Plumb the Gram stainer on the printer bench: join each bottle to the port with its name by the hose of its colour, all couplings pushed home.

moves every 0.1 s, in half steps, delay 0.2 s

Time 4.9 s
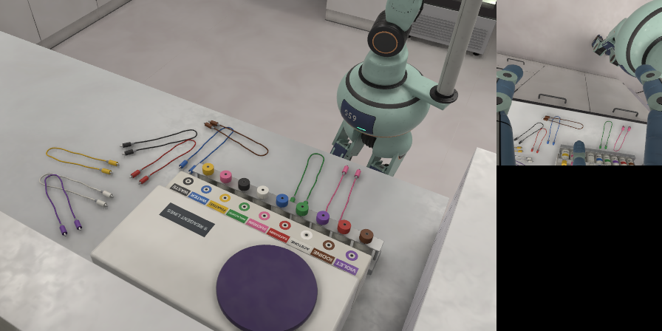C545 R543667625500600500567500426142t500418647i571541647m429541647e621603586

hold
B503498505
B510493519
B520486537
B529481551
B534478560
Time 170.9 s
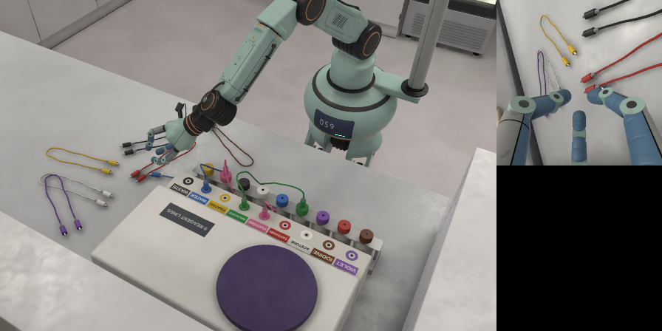C545 R435735497427568507566573480024t500480647i517510647m482510647e533642539

R500536500506498497500
R500516500
hold
hold
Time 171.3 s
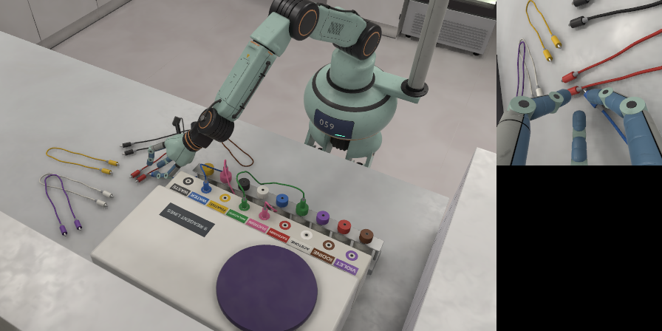C545 R434747496429570510569572491024t500480647i517510647m482510647e530649536

hold
hold
hold
R499502499
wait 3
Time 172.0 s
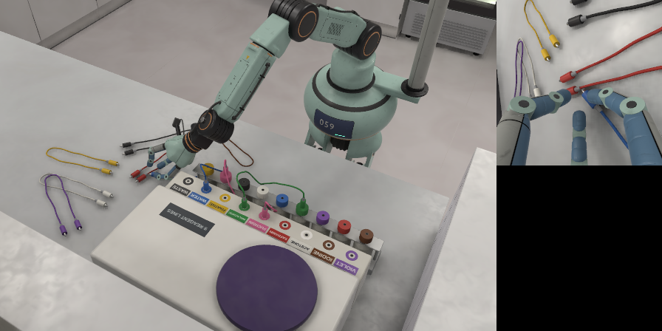C545 R434748496429570510569572491024t500480647i517510647m482510647e529650536

R500502503500498500500
R500504503
R499506504500498497500
R499510504
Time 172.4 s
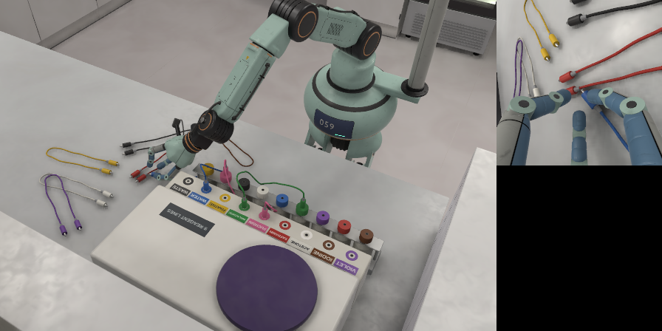C545 R434748496429570509569572492024t500480647i517510647m482510647e529650536

R497512503500498500500
R499512501500498500500
R500512500
R500512500
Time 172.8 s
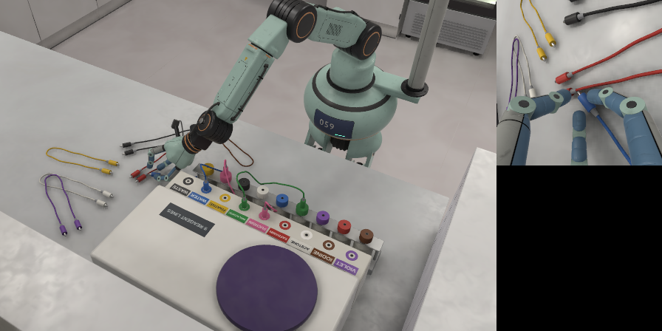C545 R434750497429570508570571493024t500480647i517510647m482510647e529651536

R500510500
R500506500
R500504500500498500500
R499504501m501500500
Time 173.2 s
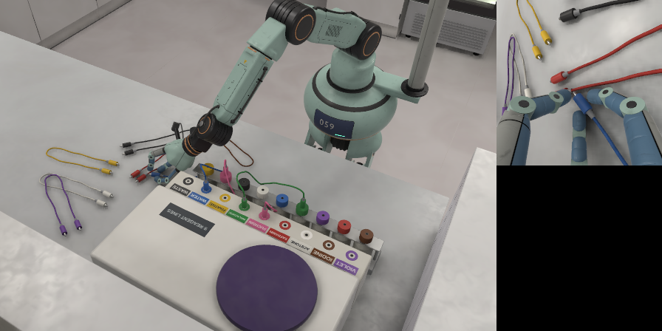C545 R434752497430570508570571493024t500480647i517510647m482510647e528652536

Ri500501500
hold
Rm500502500
R500502500i501502500
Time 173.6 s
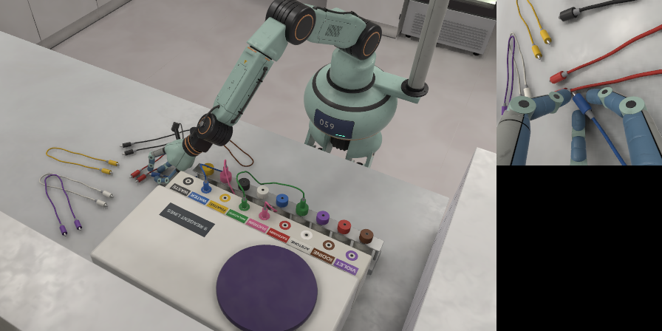C545 R434753497429570507570571493023t500480647i517509646m483509646e528652536

Ri494497501m506498501
Ri494498501
hold
Ri498501501m501501501
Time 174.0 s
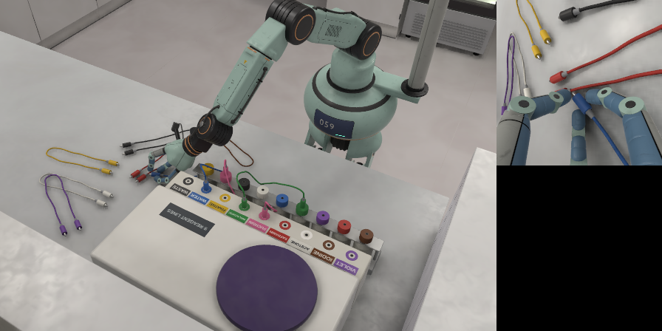C545 R434753497429570507570571493020t500480647i515508647m485508647e528652536

Ri499502501m500503501
hold
Ri500503500
Ri501503500m500503500
Ri501503501m499503501
Ri501503501
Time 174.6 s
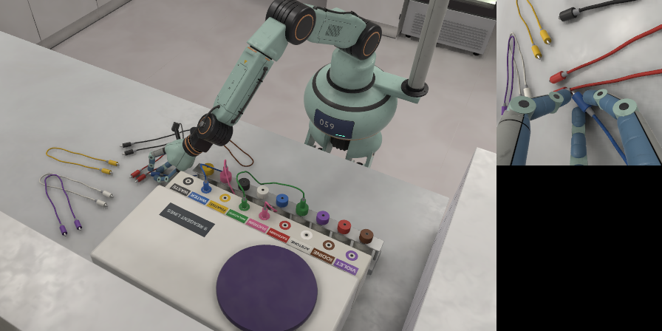C545 R434753497429570507570571493017t500480646i513507648m486507648e528652536

Ri502503501m498503501
Ri502503501m498503501
Ri503503501m497504501
Rt500505500i491496497m509496497
Ri487494493m513494493
hold
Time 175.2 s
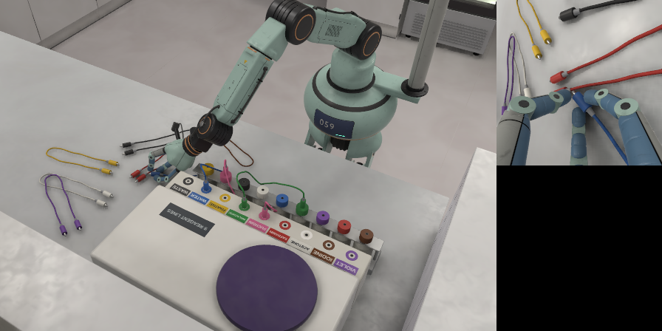C545 R434753497429570507570571493019t500480646i514507648m486507648e528652536

Ri489497494m511497494
Ri490499496m510500496
Ri490500496
hold
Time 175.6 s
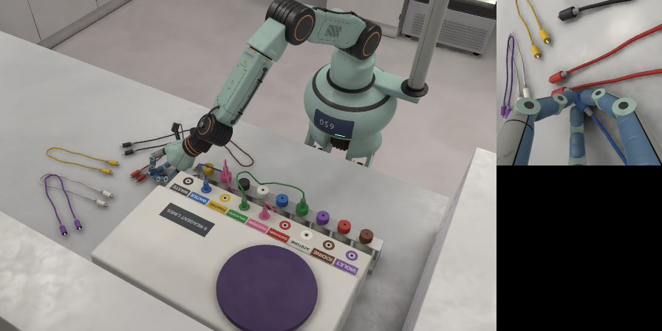C545 R434753497429571507570571493011t500485646i512503646m488503646e528652536

hold
hold
hold
R500496500
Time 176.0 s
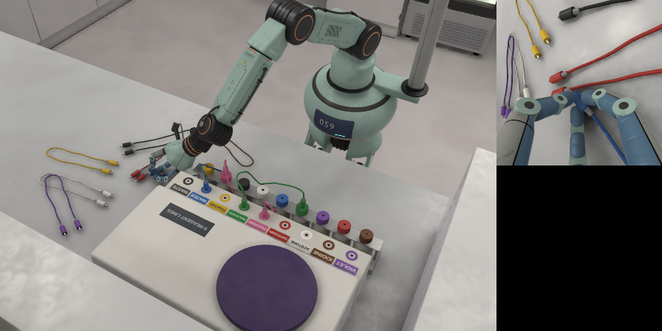C545 R434753497429571507570571493011t500485646i512504647m488504646e528652536

R500490500
R501480501499502501500
R503468503496502501500
R504444507492504503500
R507424513489510506500
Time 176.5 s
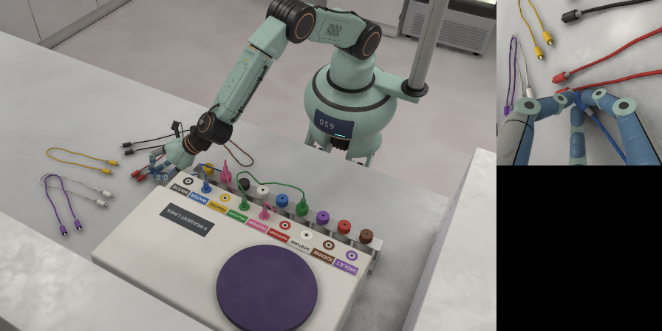C545 R434751497429570507570571492011t500485646i512504647m488504646e528651536

R513420518483516506500
R520430522479520505500
R526442525476522505500
R534450525477524503500
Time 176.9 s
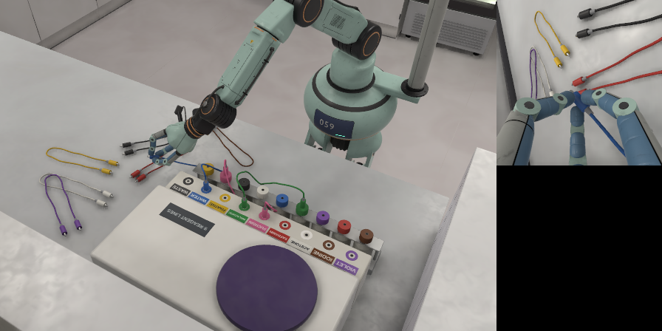C545 R435736500427568506566572481011t500485646i512504647m488504646e533640541

R544456521476524502500
R551462513475522500500
R557466508475522500500
R562466508473522499500
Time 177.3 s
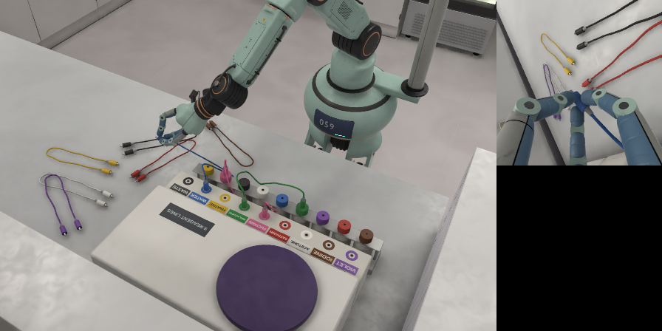C545 R443724505426567506559568457011t500485646i512504647m488504646e541629547

R569466506473522499500
R574466505473520499500
R575470500473520499500
R572474495472518498500
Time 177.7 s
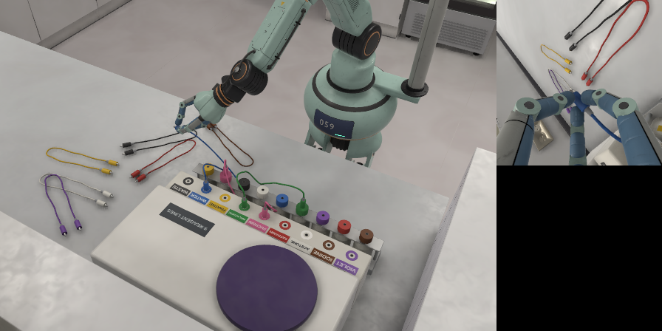C545 R457716507427568504550557435011t500485646i512504647m488504646e551620552

R569480489472518498500
R569484486472518498500
R569486481470516496500
R568488476470516496500
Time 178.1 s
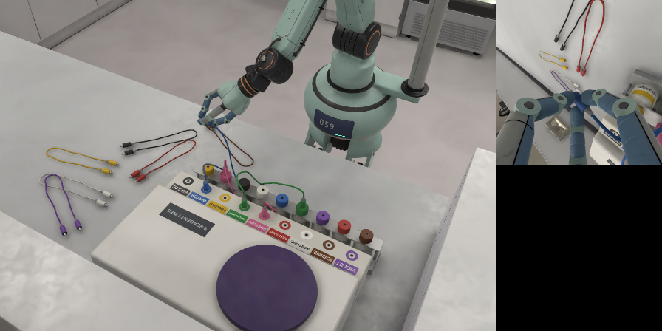C545 R473710506427569499539541418011t500485646i512504647m488504646e562613558

R563490475472516495500
R559492474472516495500
R558494472472516495500
R560496469470514493500
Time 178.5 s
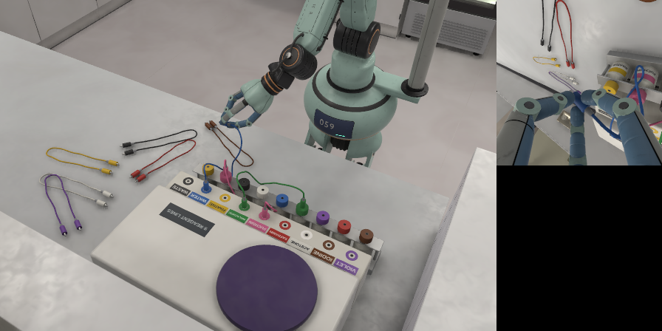C545 R488708501428570493529520406011t500485646i512504647m488504646e569609562

R560494467470514493500
R559494468470514493500
R555498467472516492500
R550498465470516491500
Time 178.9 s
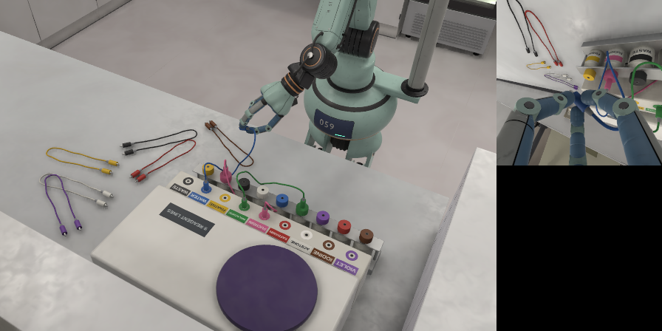C545 R501706494430570485518497402011t500485646i512504647m488504646e574608564

R548498465470516491500
R545498465473516490500
R539498463473516490500
R535500461473516490500
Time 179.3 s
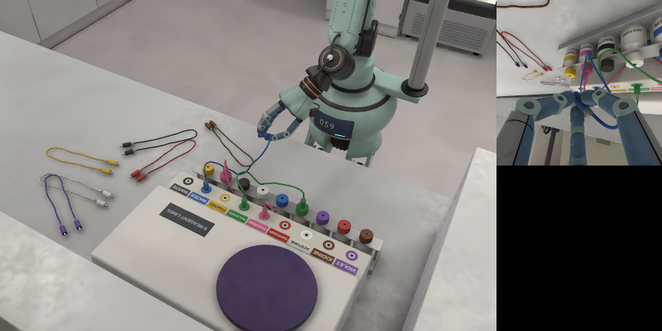C545 R513706486432570478504474403011t500485646i512504647m488504646e576607564

R529500461473518490500
R525500460473518490500
R519500460473518490500
R515500459473520490500
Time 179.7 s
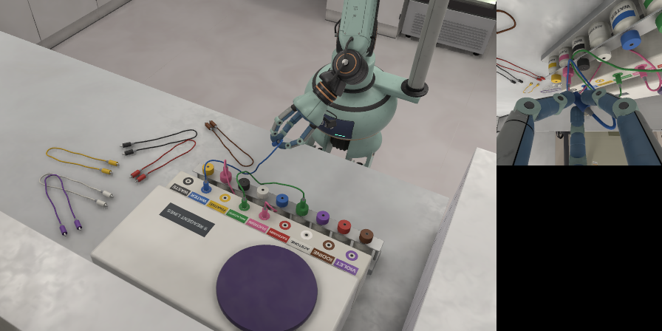C545 R521705478433570473489455411011t500485646i512504647m488504646e577608561

R509500459474520492500
R506502459476520490500
R505504460474520489500
R504502465474520492500
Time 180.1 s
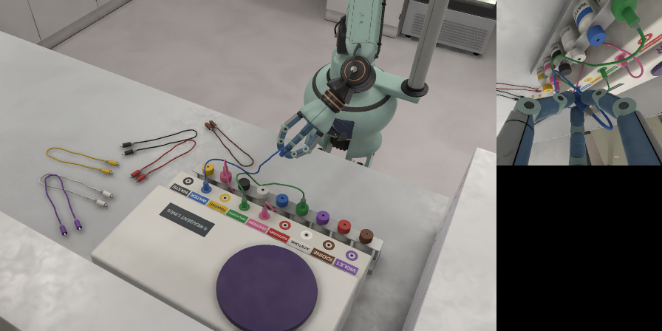C545 R524705469434568469473440425011t500485646i512504647m488504646e578610556

R504502467474520492500
R504504470476522490500
R501508473477522489500
R498512476477522489500
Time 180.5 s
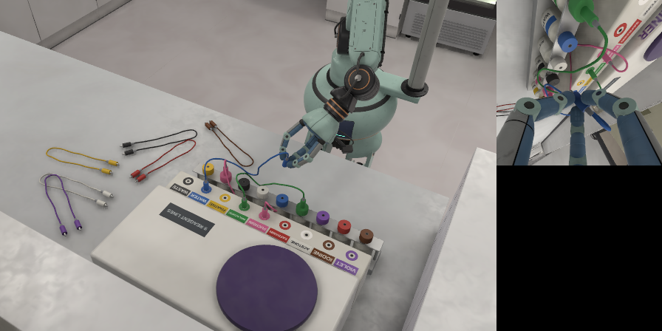C545 R525706460434567467457430443011t500485646i512504647m488504646e577613551

R495520482479524490500
R496530485481524490500
R497548489489520492500
R497560492496514493500
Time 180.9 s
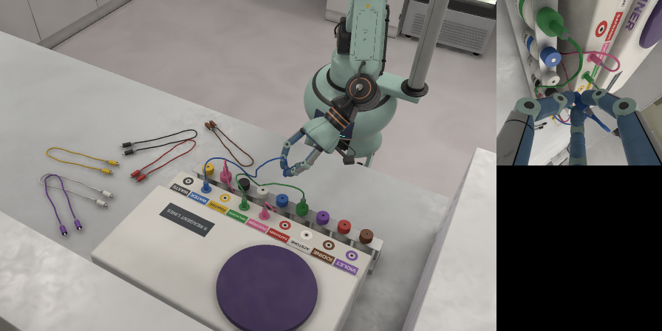C545 R525709455433567468443426464011t500485646i512504647m488504646e577616545

R497552494501508496500
R499538499
R500518500
R500504500501500499500
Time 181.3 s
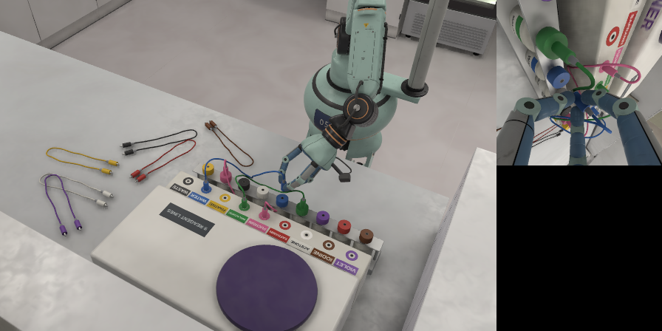C545 R524720453433569473436428475011t500485646i512504647m488504646e575622537

R500500500
hold
hold
hold
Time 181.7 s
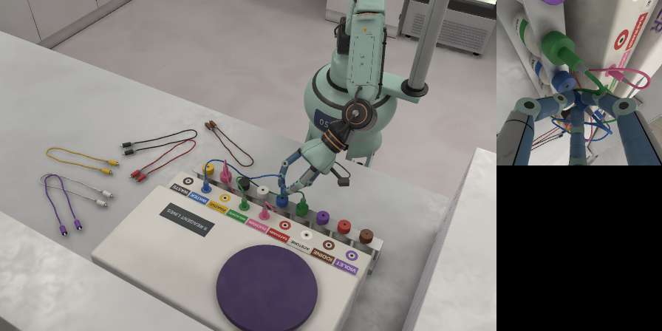C545 R524722453433570474435428475011t500485646i512504647m488504646e575623536

hold
hold
hold
hold
hold
